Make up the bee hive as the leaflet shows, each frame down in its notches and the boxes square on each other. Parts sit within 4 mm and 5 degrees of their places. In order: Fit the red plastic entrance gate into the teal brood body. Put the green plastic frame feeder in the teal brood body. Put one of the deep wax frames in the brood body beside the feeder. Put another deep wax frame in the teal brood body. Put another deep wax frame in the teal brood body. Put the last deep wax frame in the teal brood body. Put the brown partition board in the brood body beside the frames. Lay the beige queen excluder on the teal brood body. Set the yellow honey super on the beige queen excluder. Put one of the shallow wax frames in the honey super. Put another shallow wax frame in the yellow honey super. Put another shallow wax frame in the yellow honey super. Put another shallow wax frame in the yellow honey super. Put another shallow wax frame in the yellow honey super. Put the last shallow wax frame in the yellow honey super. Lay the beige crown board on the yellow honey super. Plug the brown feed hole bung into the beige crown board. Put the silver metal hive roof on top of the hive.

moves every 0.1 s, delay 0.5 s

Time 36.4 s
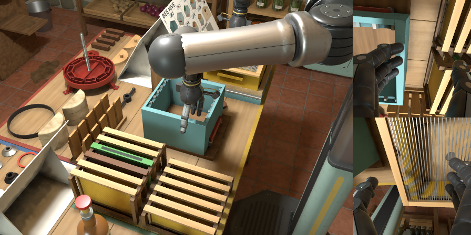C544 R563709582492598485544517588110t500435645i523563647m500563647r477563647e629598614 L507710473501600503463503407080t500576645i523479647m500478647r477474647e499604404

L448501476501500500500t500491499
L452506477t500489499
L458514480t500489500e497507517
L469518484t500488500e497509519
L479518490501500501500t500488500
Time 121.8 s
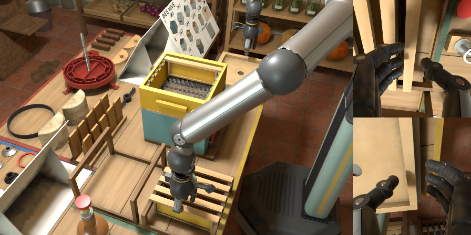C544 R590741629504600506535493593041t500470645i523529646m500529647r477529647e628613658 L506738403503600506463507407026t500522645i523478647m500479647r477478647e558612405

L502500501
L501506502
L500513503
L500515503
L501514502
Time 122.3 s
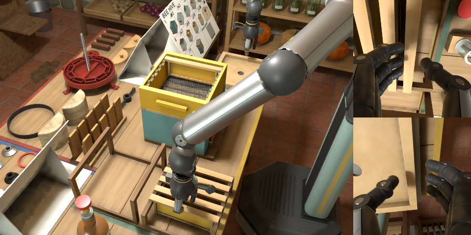C544 R590740629504600506536493593041t500470645i523529646m500529647r477529647e628613658 L506737404502600506463506407026t500522645i523478647m500479647r477478647e559611404

L501511501
L501508501t500499500i500502500m500502500r500502500
L502504501t500496500i500505500m500506500r500505500
L501501500r500505500
Lt500496500i500505500m500505500r500505500
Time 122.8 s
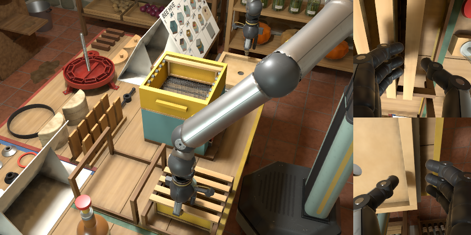C544 R590741629504600506535493593041t500470645i523529646m500529647r477529647e628613658 L506744405503600506463506407026t500522645i523478647m500479647r477478647e557616408

Lt500499500i500501500m500501500r500501500
L501499500t500491497i500504498m500505498r500505498
Lt500482493i500508497m500510496r500509497
L501498500t500478490i500510496m500512495r500511496
L501490500t500480491
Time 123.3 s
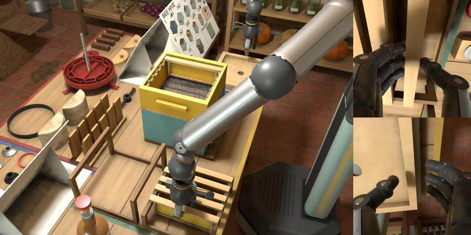C544 R591741629503600506536493593041t500470645i523529646m500529647r477529647e628613658 L506747405503600506463506407019t500520645i523483647m500483647r477483647e556619409

L501478500t500480491i500511497m500513496r500512496
L502462500
L502448502r500511496
L502439505
L502436512t500481492i500510496m500512495
L503441527t500482492r500510496
L504450542
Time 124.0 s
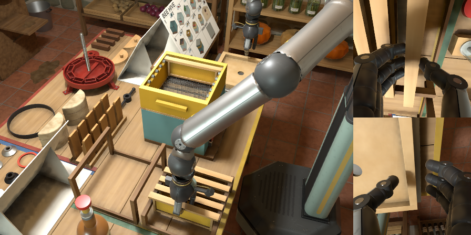C544 R590741629504600506535493593041t500470645i523529646m500529647r477529647e628613658 L505738405502600505463506407016t500518644i523484646m500484647r477484646e559612404

L504455550i500509497m500511496
L504457552
L503457553e488485510
L504457553e484485515
L504457554e481482518
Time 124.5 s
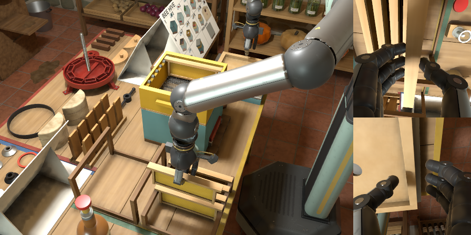C544 R591740629503600506536493593041t500470645i523529646m500529647r477529647e628613658 L506706416501600505463506407016t500518644i523484646m500484647r477484646e568598394

L504460554e480477520
L504465557e477472526
L505473560e474471534
L505484564e472476540
R501500500 L504493565e471487544
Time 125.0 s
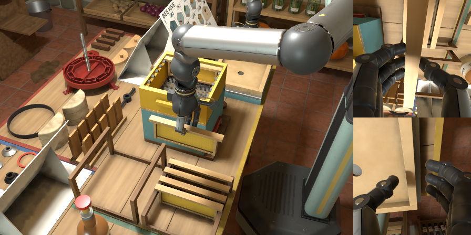C544 R591741629504600506535493593041t500470645i523529646m500529647r477529647e628613658 L508683445502600505463505407016t500518644i523484647m500484647r477484646e563590399

L505498567e471493549
L505500566e474496550
L505499566501500500500e477499553
L505499566e480501555
L505500563e485500554
